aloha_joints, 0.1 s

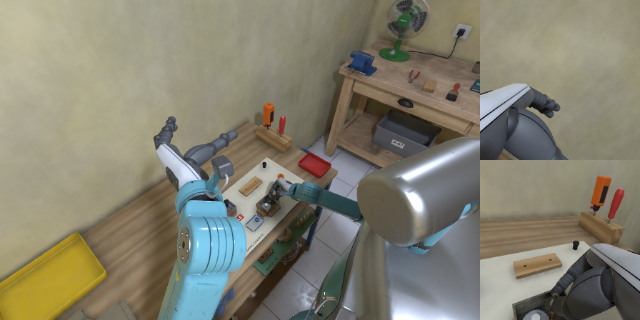R joints -6 18 -6 122 -14 -72 89, 440 -300 79, 48 26 -84, 47 -88 0, 0, tips 16 38 124, 16 56 125, 7 45 63. L joints 88 26 -22 114 62 -80 115, 449 62 705, 16 -98 -8, -99 -17 2, 96, tips 15 12 123, 21 -106 124, 4 -106 125. Torso joints 390. Base. Camera 198 357 1021, 35 -60 -72, -88 -48 -3
[1.540, 0.462, -0.386, 1.987, 1.086, -1.389, 2.002, 1.00, 0.015, 0.012, 0.123, 0.021, -0.106, 0.124, 0.004, -0.106, 0.125, -0.112, 0.313, -0.113, 2.136, -0.243, -1.254, 1.545, 0.00, 0.016, 0.038, 0.124, 0.016, 0.056, 0.125, 0.007, 0.045, 0.063, 0.390, 0.000, 0.000, 0.000]

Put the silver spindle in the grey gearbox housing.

[1.540, 0.462, -0.385, 1.987, 1.086, -1.389, 2.002, 1.00, 0.015, 0.012, 0.123, 0.021, -0.106, 0.124, 0.004, -0.106, 0.125, -0.118, 0.309, -0.115, 2.124, -0.250, -1.238, 1.550, 0.00, 0.016, 0.045, 0.122, 0.017, 0.050, 0.123, 0.007, 0.045, 0.063, 0.390, 0.000, 0.000, 0.000]
